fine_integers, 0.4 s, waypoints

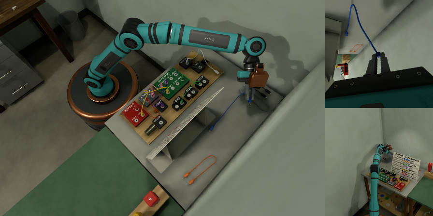R 874 557 166, 64 -43 -64, 55 83 0, 11. Camera 1059 23 1019, -39 18 -90, 55 84 -7
87373,55681,16642,6570,21892,-3119,1083

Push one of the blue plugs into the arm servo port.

82898,64694,22122,847,22861,-387,21
